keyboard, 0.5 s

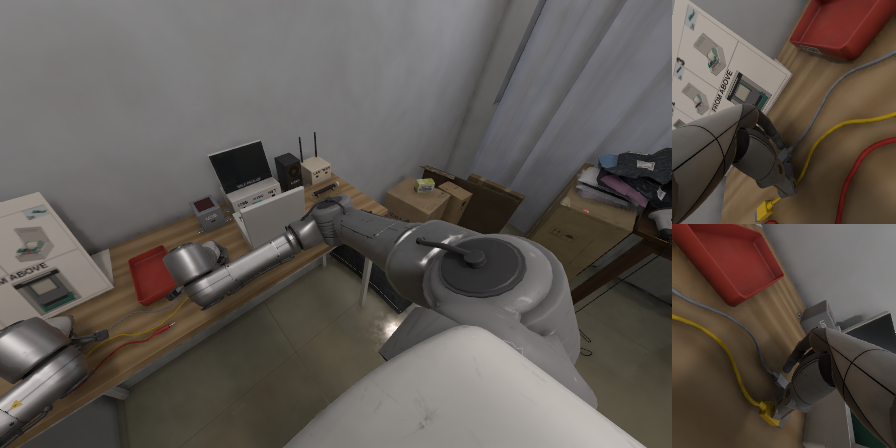R -343 602 425, 28 93 26, -65 -2 76, 14, tips 16 30 122, 18 72 124, 7 47 80, -11 43 71. L -636 607 181, -30 93 -22, 63 3 -77, 13, tips 16 -30 122, 18 -72 124, 7 -47 80, -11 -44 71. Base. Head -42 44. Camera 1462, 0 70 72, 100 0 0

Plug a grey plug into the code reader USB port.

R> a5 r8 w5 L> x1
